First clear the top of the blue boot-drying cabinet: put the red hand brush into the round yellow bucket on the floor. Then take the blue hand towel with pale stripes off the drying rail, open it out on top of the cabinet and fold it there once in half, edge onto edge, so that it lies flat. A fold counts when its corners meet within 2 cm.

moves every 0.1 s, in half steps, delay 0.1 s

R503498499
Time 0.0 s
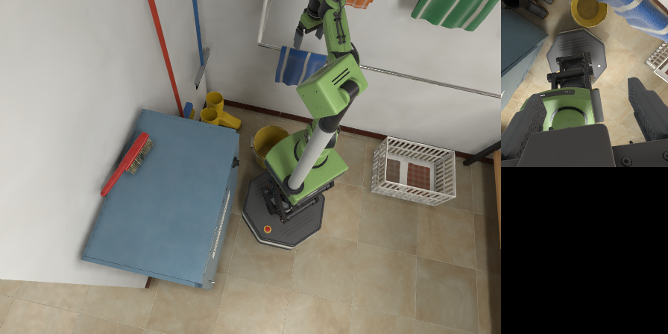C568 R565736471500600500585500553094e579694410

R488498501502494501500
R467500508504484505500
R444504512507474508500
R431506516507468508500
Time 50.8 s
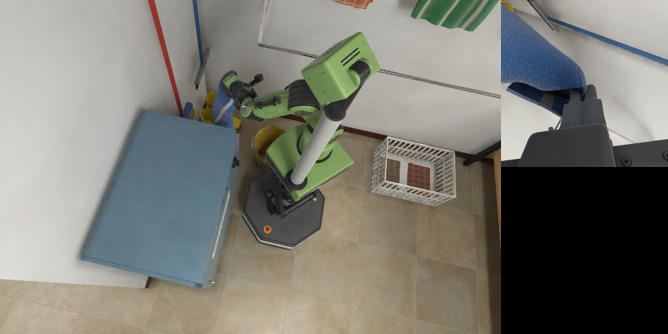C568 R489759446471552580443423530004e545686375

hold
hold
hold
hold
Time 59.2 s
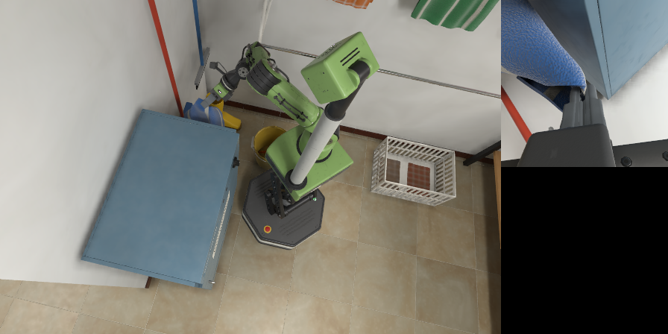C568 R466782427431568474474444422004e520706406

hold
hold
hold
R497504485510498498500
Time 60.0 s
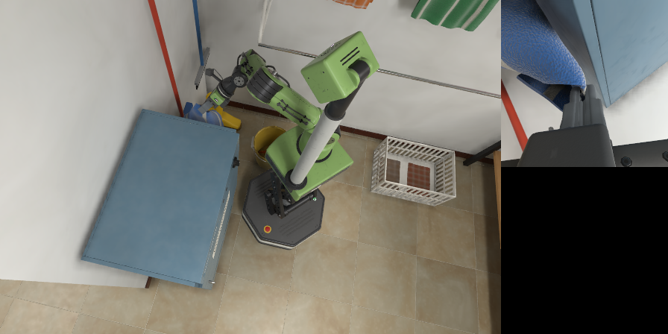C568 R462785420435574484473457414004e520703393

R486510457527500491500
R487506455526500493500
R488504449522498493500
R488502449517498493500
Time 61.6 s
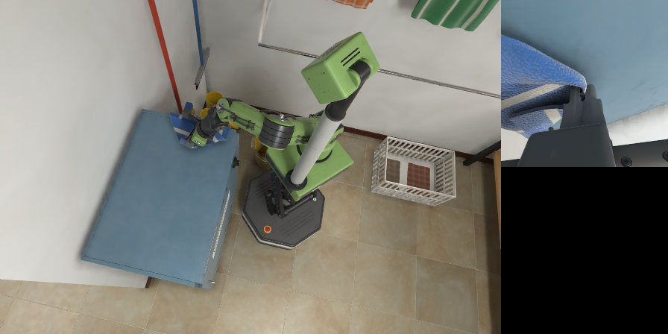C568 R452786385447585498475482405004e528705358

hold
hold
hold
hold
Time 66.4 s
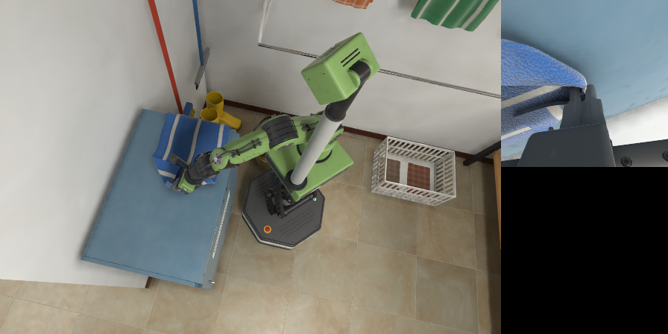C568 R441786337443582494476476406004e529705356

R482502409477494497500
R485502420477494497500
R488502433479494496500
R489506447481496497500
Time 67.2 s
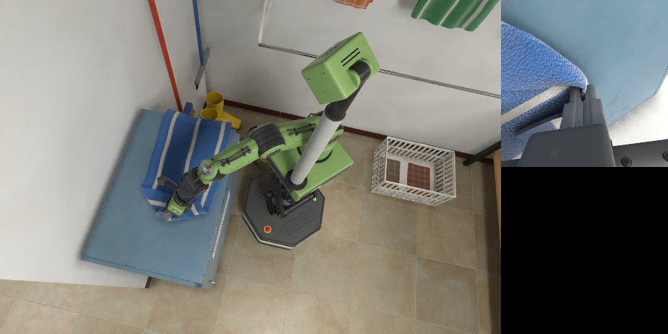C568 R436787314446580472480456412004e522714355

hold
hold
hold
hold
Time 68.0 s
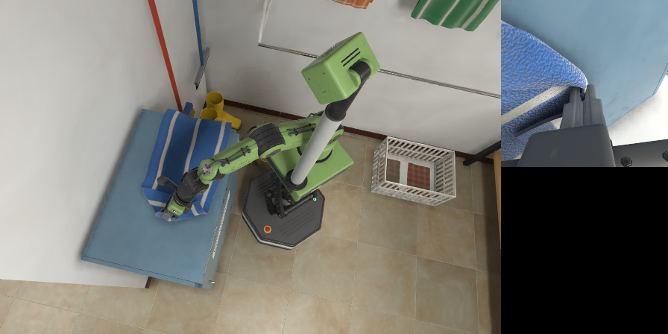C568 R436787314447580472480455413004e522714356

hold
hold
hold
R503506506
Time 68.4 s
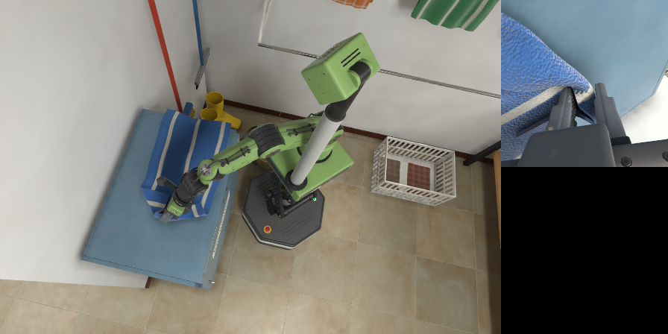C568 R436787313447580471480455413025e522714356

R505488503
R510466498
R508454502498506495500
R508460511495512488503
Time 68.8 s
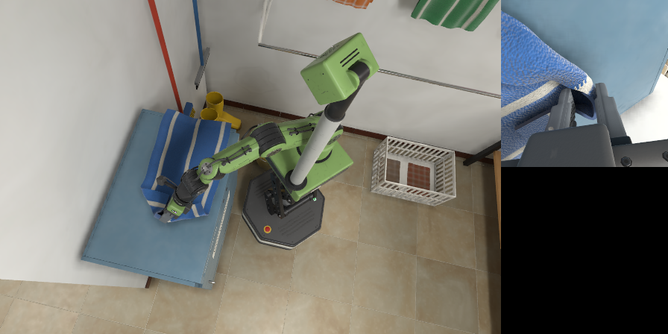C568 R437782313448581472478456413026e523712356

R502474522490518481500
R500486527487520477504
R500494531486522475500
R501494532486522475506
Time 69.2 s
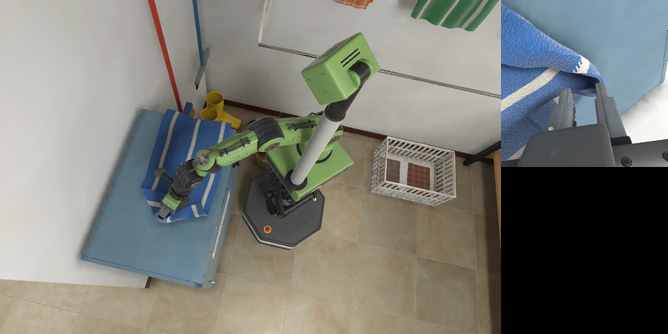C568 R437779318457586472459454421030e520713362

R502494530488524476500
R503494529488524476500
R501494528486522475500
R500494530486522475500
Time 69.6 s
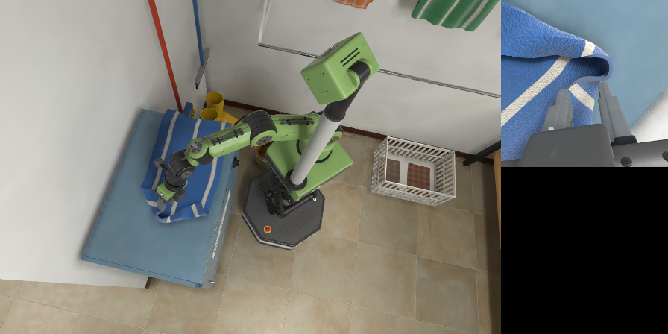C568 R437778323467590470439456434032e515716368

R500494530486522475500
R502492526488522476504
R504492527488522476500
R504494527488522476500
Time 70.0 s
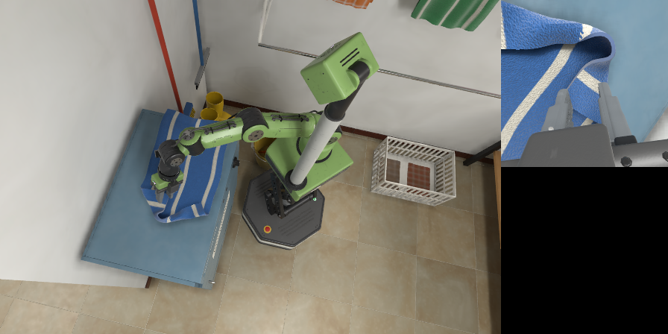C568 R436777329479592466422463450032e510723373

R503494524489520478500
R502496517492516485500
R504496509496508491500
hold
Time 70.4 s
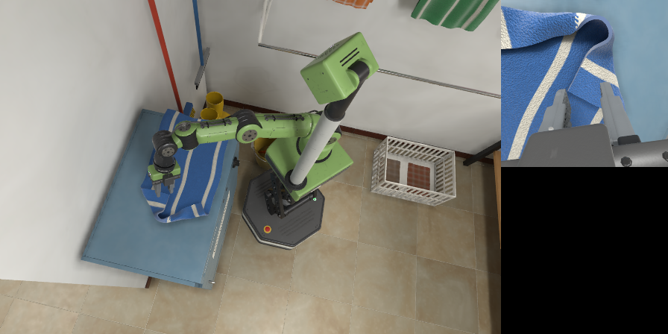C568 R436776333485591463413470461036e507729375

R507498499
hold
hold
hold
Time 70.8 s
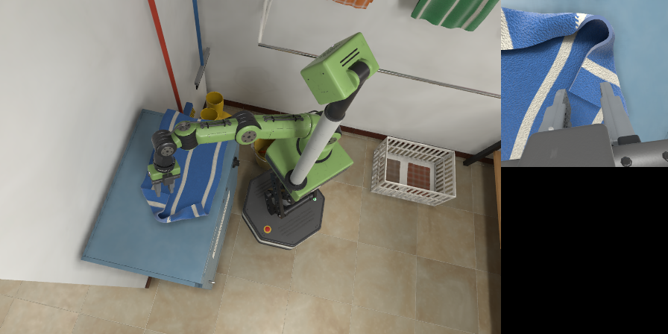C568 R436776333486591462413470461036e506730375

hold
R506498501
R508498502
hold
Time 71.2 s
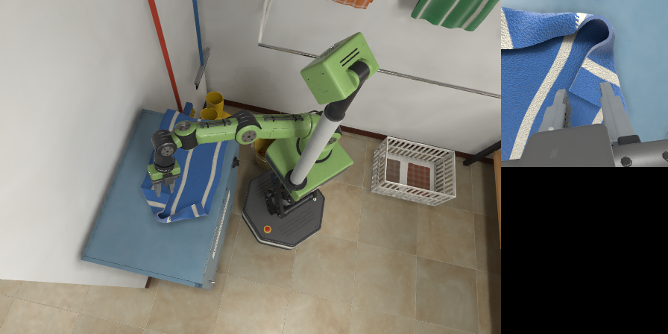C568 R436776333486592462413470461036e507729375

hold
hold
R501516498
R495532497
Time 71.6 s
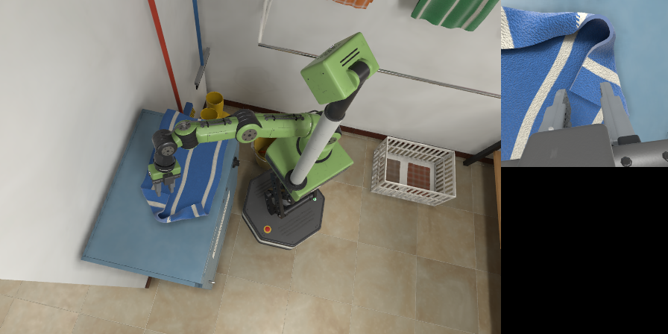C568 R436777333486591462413470461036e506730375

R495538497
R498532499
R504528500
R506524501
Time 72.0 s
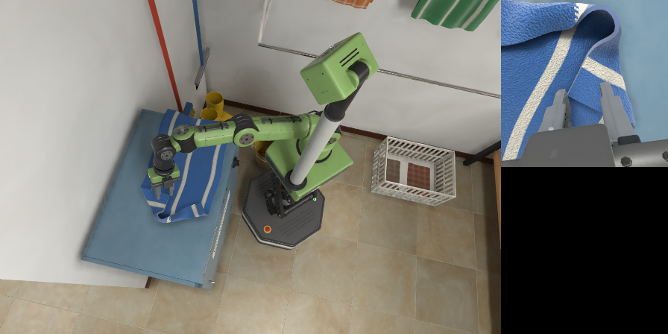C568 R434785333486592462413471461036e505734375

R506514501
hold
hold
R504498500500500500490
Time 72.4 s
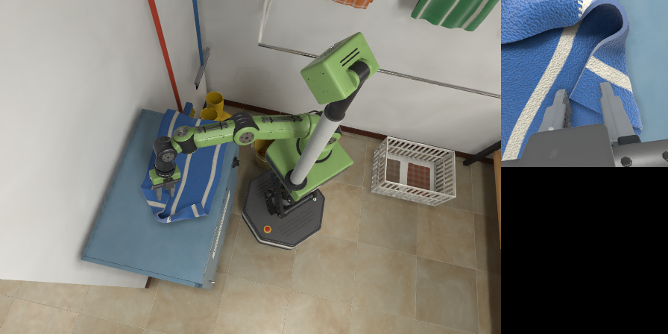C568 R435787333486591462413470461036e505733376

hold
hold
hold
R504496500500500500490
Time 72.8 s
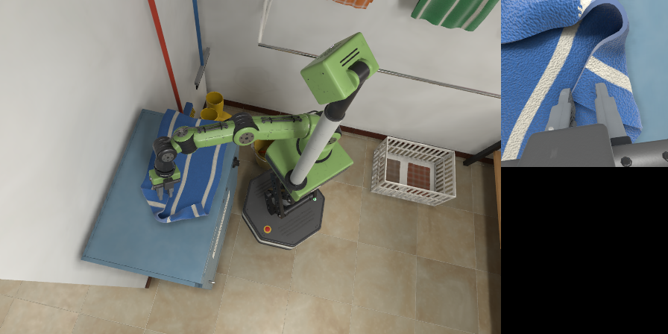C568 R434787333486591462413471461026e505734376

hold
R503498499499500502492
R501498498
R499496497500502500495
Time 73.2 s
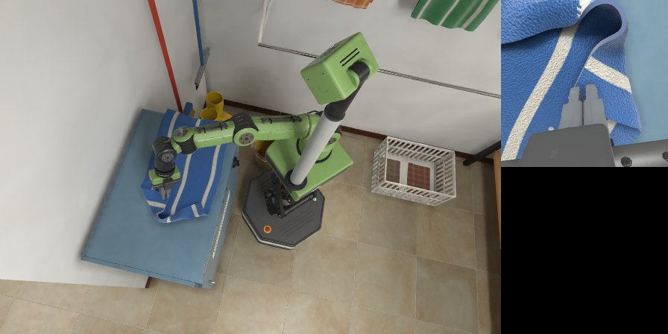C568 R434787333486591462413470461005e505734375

R498496495
R499498493500500500500
hold
hold
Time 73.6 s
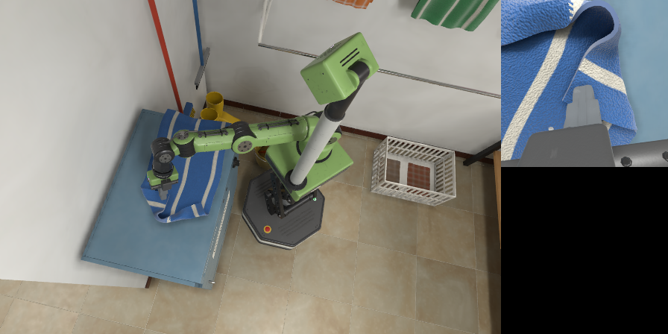C568 R433787332486591462413470461000e504743371

hold
R511474506500500500518e506468510
R517456507501498503522e506444519
R517458507508490506500e513450509
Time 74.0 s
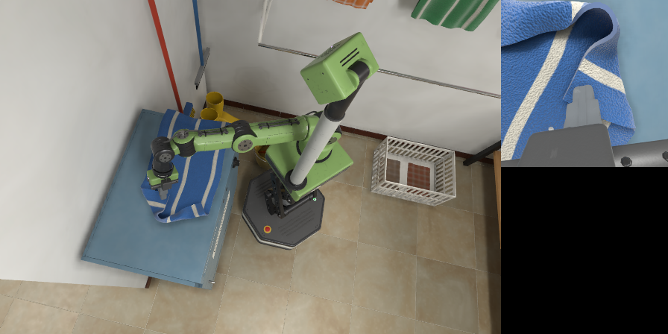C568 R433782332485591462413469461000e505736374

R514482507515482510524e511478492
R510490503519476515500e507484483
R508500502521474516511
R506500501521474516500
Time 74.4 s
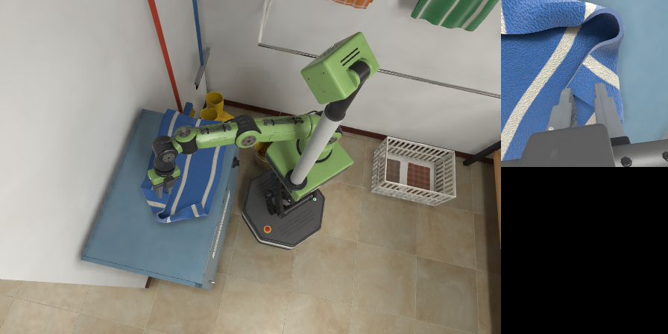C568 R435780333483594470421468447026e506732373

R505498503521474516500
R505498503520474517500
R506500501520474517504
R506500501521474516500
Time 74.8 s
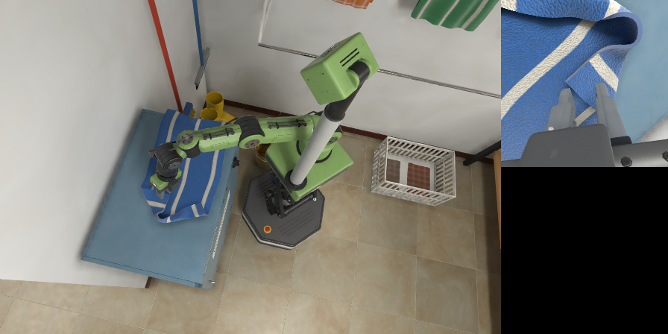C568 R435781333476595480437469429030e509727369

R504500502523474516500
R502500501520474517500
R504498500520474517504
R504498502521474516500
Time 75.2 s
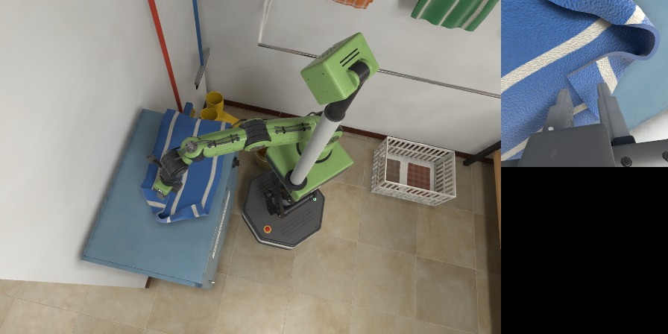C568 R435781333467594490458476413034e514720363

R504498502521474516500
R502498501521474516500
R502500501521476516500
R504508502516482513500
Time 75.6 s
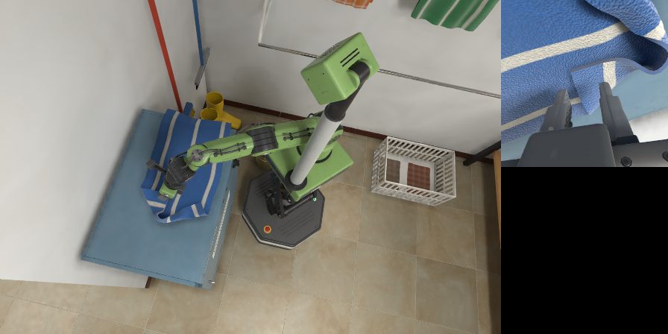C568 R435782334458591498477487404034e520718356

R504520502510490507503
R504530502
R503532499
R502520501499500502500
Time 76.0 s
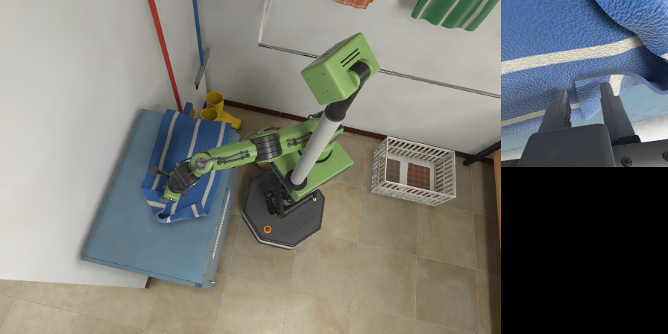C568 R435787333455589500482491402037e521719352

hold
R504498502500500500497
R504498502500500500490
hold
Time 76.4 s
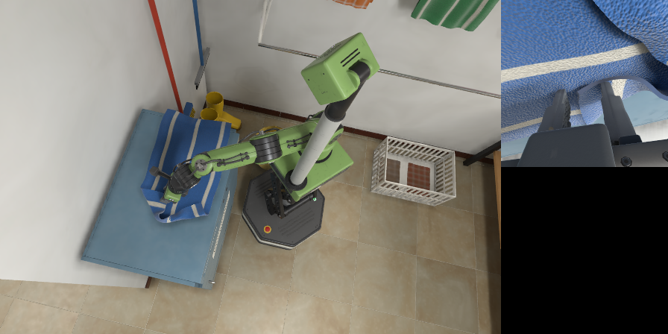C568 R435788334455589499482490402037e521719352

hold
R503498499500500500494
hold
hold
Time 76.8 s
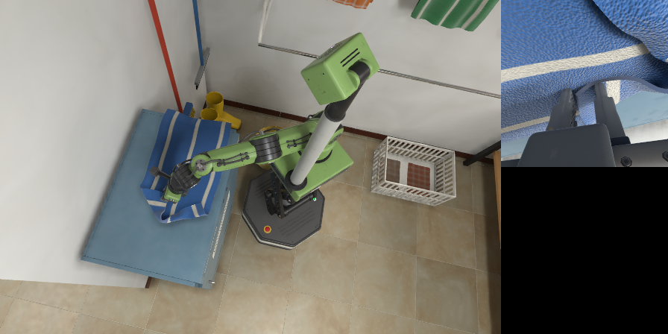C568 R434788333455589499482490402024e521719352

R504498502
R504498502500500500490
R503498499500500500490
hold
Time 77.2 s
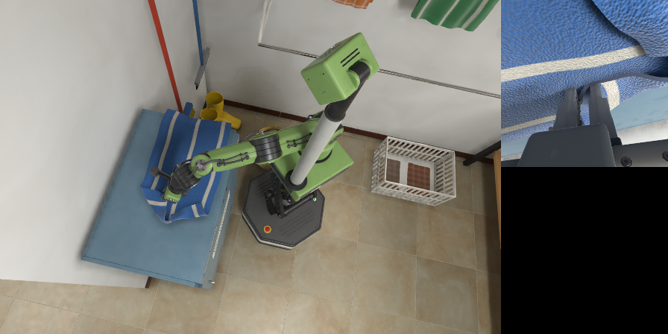C568 R435788333455589499482490402014e521719352

hold
R503498499500500500493
R502500496
R501500494500500500493
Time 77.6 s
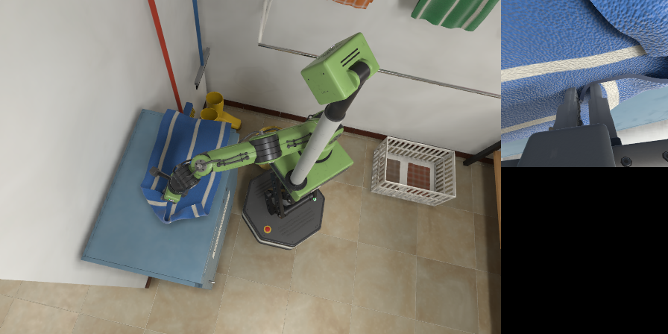C568 R434788333455589499482490402014e521719352

R502498492
R502498492500500500494
R500498491
R499498493
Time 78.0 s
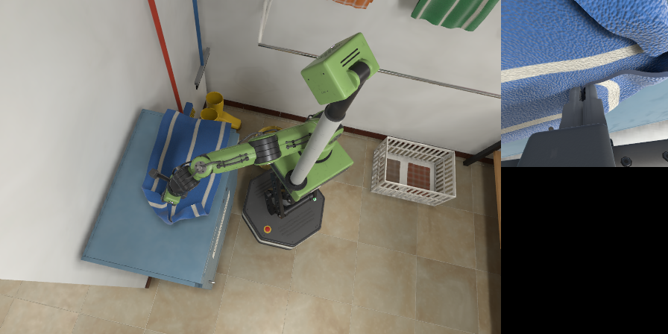C568 R434788331455589499482490402005e520721351

R502498496
R503496499
R503496499
hold
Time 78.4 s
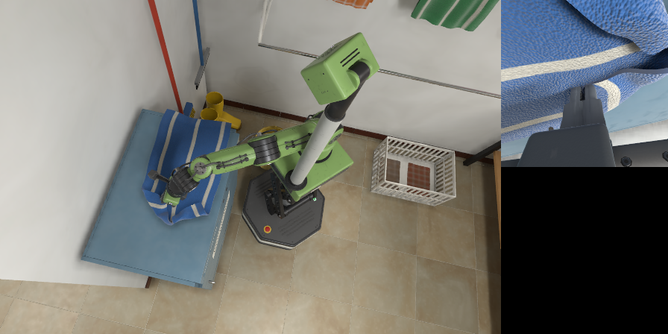C568 R434788330455589499482490402003e520721351

hold
hold
hold
hold
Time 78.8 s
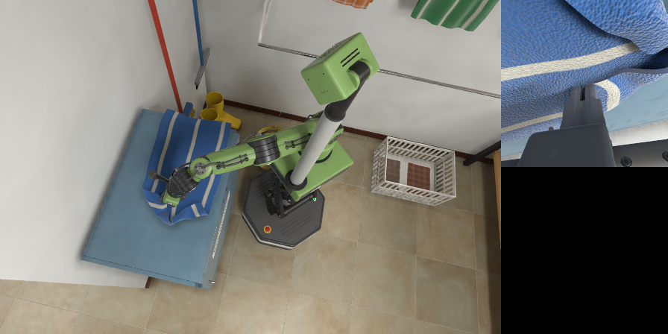C568 R434788330455589499482490402003e520721351

R501498503
hold
R502498501
hold
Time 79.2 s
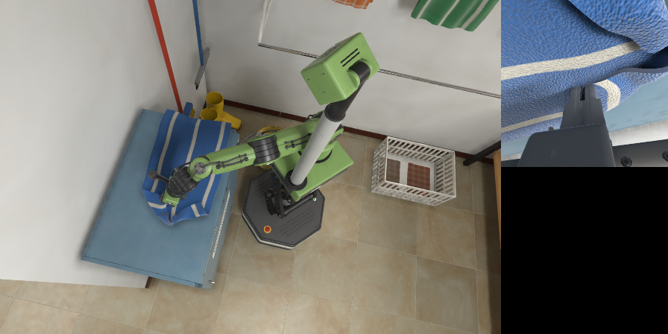C568 R434788330455589499482490402003e520721351

hold
R498484499493506501500
R491470495484514501500
R486460493476520503500
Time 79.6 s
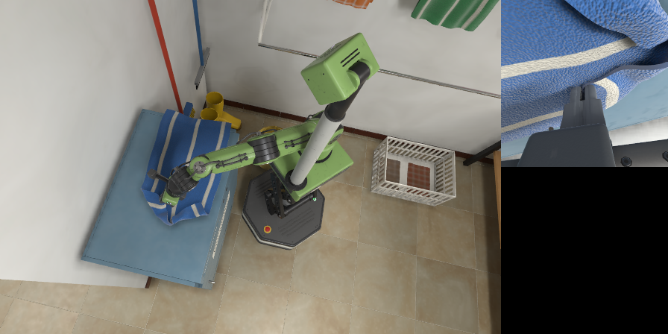C568 R433786330455589498479487403003e520721352

R482460491471522503500
R480464487469522504500
R477470488466520505500
R477474488464518504500
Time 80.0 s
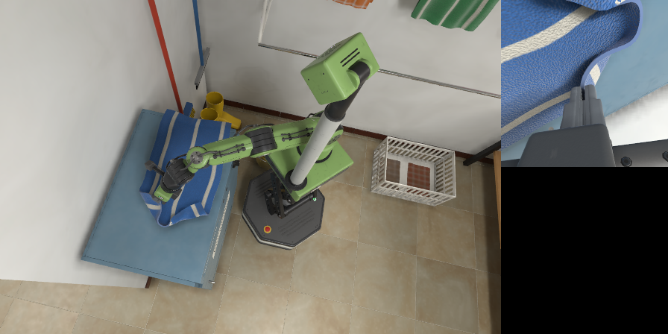C568 R428779327451586485464464414003e517719359

R477476488464516504500
R478480486466516505500
R476484485465518507500
R476490485467518508500
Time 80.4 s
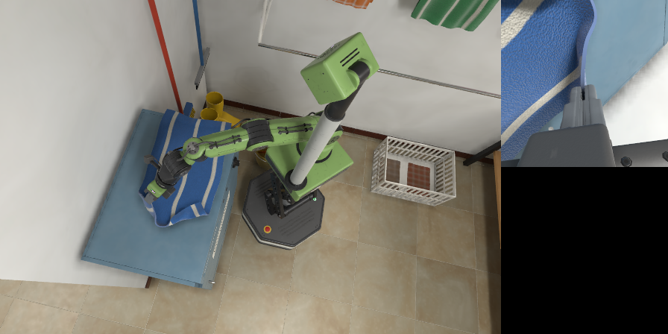C568 R422775324445579471456443431003e515719364

R473498486467520508500
R472506485468522506500
R471514483469522507500
R470516484471524508500
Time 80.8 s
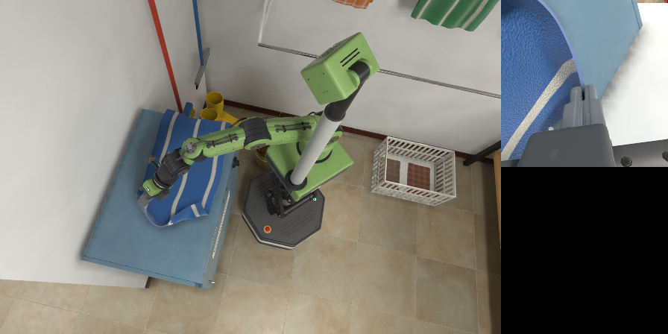C568 R415776321437568463450427453003e512722365

R472520485471524508500
R476524485478520507500
R477530488487514507500
R481532488495512506500
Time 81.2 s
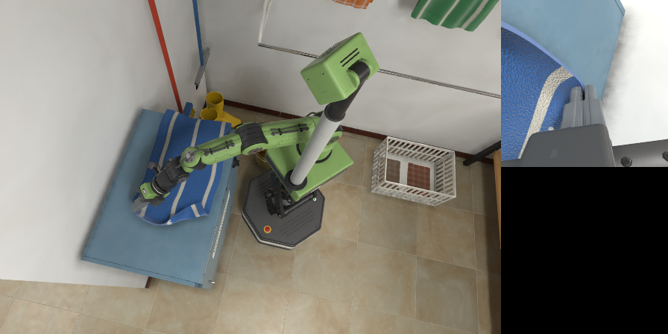C568 R409782318429559462448419472003e510729363

R484530492497510505500
R492518494498506504500
hold
hold
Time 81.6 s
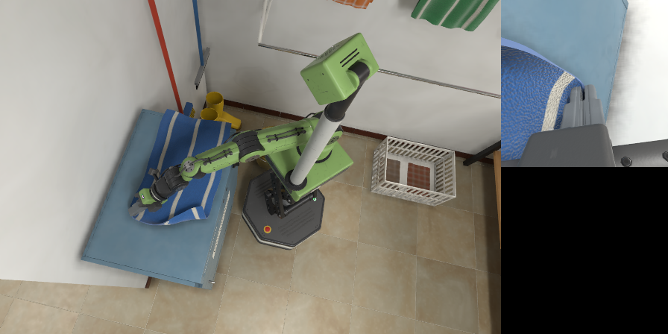C568 R406787317426557465448418476003e509735361

hold
hold
hold
hold
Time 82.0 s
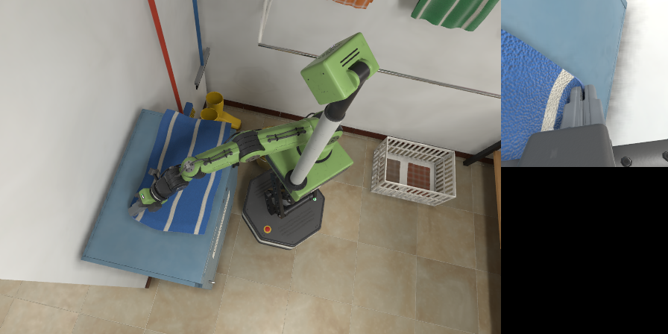C568 R407786317426557465448418476003e509735361

hold
hold
hold
R504494502500500500519
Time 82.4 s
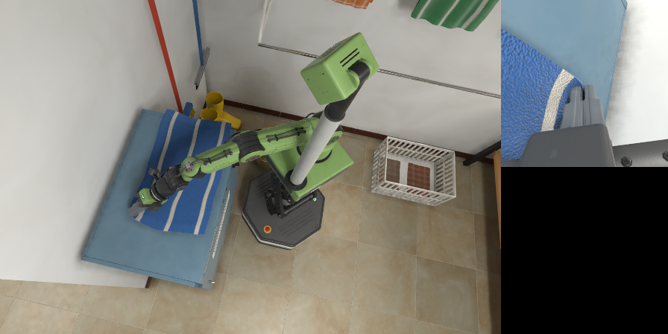C568 R407786317426557465448418476003e509735361

R502490501
R491488495
R482488491
R496478498503498495500
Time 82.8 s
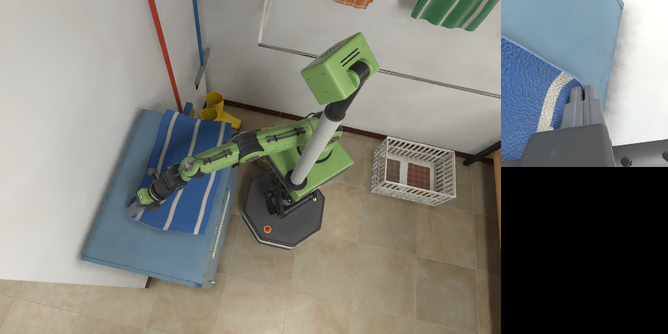C568 R404785316426557465448418476004e508740361

R520464510505494491500
R536450518505492491500
R540452523506494489500
R537458519506494489500
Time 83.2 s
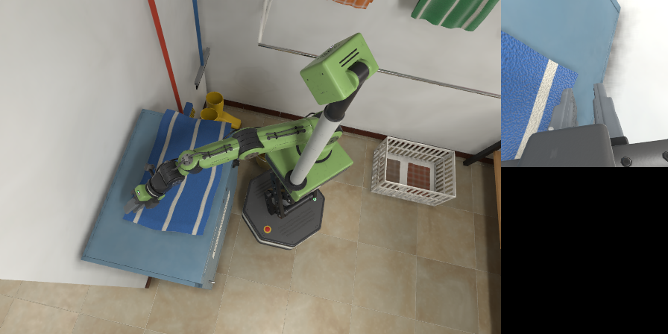C568 R408778318430562464445422472022e509734363

R530466516506494492500
R519480507503496495500
hold
R504498500
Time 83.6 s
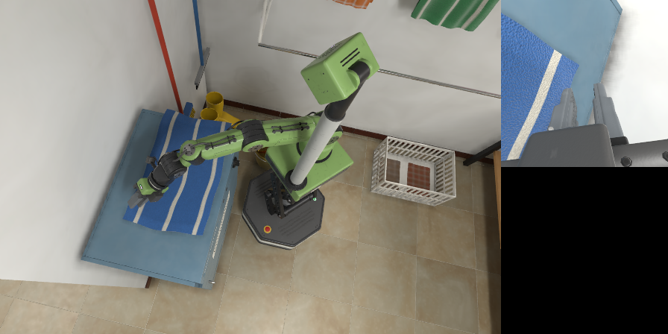C568 R412772321435567464442425468022e511725365

hold
R506496505500502500500
R513492523496508495500
R523486543489516490500
